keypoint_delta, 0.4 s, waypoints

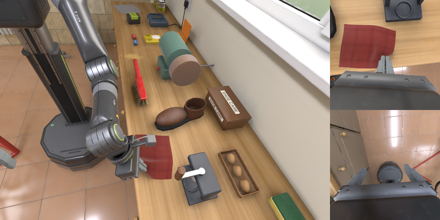R -390 425 131, 0 100 0, -97 0 -25, 110. L -11 526 184, 42 91 1, 7 -2 -100, 1. Camera 1436, 9 77 64, 99 -12 0

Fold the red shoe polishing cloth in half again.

R500500501500500499500500499 L519485574501492463502498453
